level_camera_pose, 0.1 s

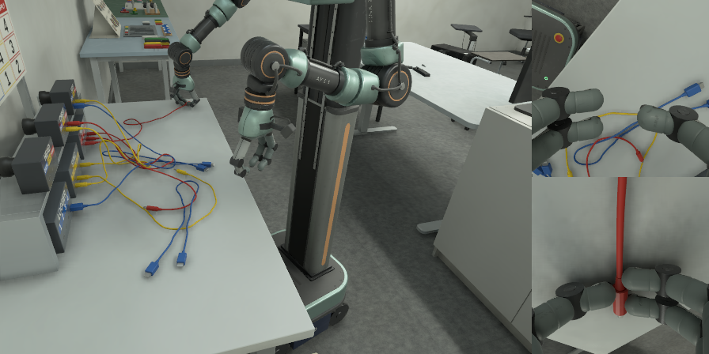R -304 579 1462, -2 96 28, -93 -12 35, 5, tips 0 -12 129, 12 9 129, -12 11 131. L -13 409 672, -8 100 -4, -54 -7 -84, 24, tips 0 21 129, 12 -20 131, -12 -20 130. Base. Camera 580, 2 53 85, 100 -5 0
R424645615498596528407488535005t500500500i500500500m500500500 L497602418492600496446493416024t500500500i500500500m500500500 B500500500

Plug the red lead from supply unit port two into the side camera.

R424642616498596528407488535000t500517488i500487492m500484490 Lt500501500
